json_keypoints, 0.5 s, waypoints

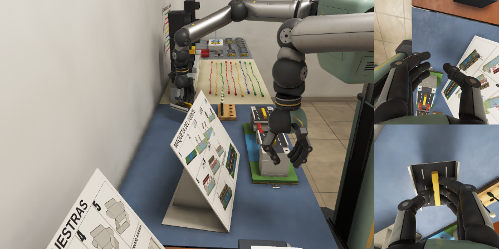R 644 -316 99, -4 -5 -100, -68 -73 6, 6, tips 0 -13 145, 23 11 147, 0 11 147, -23 12 147. L 391 391 203, -6 0 -100, 100 0 -6, 25, tips 0 22 145, 23 -21 147, 0 -21 147, -23 -21 147. Base. Camera 651 1081 636, -1 -90 -43, -100 3 -3
{"right": {"points": [648.6, -310.4, 218.4, 653.2, -306.4, 97.9, 635.4, -325.7, 99.4], "thumb": [0.0, -12.7, 144.6], "index": [23.0, 11.3, 146.5], "middle": [0.0, 11.3, 146.9], "ring": [-23.0, 11.5, 146.5]}, "left": {"points": [398.4, 391.1, 322.5, 413.6, 390.9, 201.4, 368.3, 391.1, 204.2], "thumb": [0.0, 22.4, 144.5], "index": [23.0, -21.0, 146.5], "middle": [0.0, -20.7, 147.0], "ring": [-23.0, -20.8, 146.8]}, "base": [0.0, 0.0, 0.000]}

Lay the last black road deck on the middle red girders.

{"right": {"points": [612.5, -275.0, 259.4, 614.6, -273.6, 139.0, 599.3, -286.5, 140.2], "thumb": [0.0, 7.0, 135.0], "index": [23.0, -0.1, 141.9], "middle": [0.0, -1.2, 142.0], "ring": [-23.0, 1.2, 142.3]}, "left": {"points": [398.2, 391.1, 322.6, 413.6, 390.9, 201.4, 367.9, 391.1, 204.3], "thumb": [0.0, 23.1, 144.6], "index": [23.0, -21.1, 147.1], "middle": [0.0, -21.2, 147.1], "ring": [-23.0, -21.2, 146.9]}, "base": [-0.1, 0.0, 0.000]}
